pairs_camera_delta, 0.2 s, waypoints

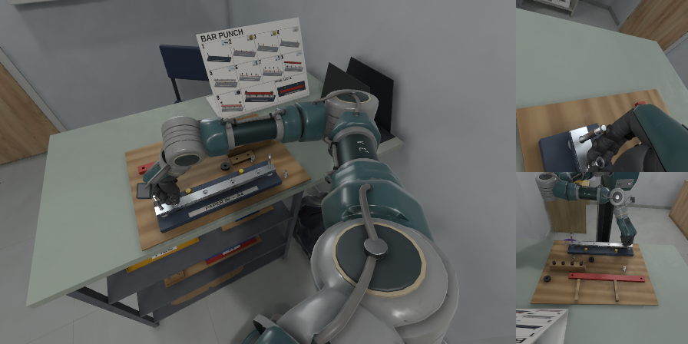R -217 67 571, 9 68 73, -92 -22 32, 4, tips 15 37 124, 24 54 126, 6 57 125, -10 41 59, -22 41 54. Base. Camera 1348, 0 -65 -76

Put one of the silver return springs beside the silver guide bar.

position x=+5 y=+2 z=+1 rotation rx=+2.2 ry=-5.3 rz=+4.6 grip=+2 thumb thumb_x=+0 thumb_y=-1 thumb_z=+0 index index_x=+0 index_y=+1 index_z=+0 middle middle_x=+0 middle_y=+1 middle_z=+0 ring ring_x=+0 ring_y=+0 ring_z=+1 little little_x=+1 little_y=-1 little_z=+1 | base forward=+1 left=+0 turn_left=+0.0
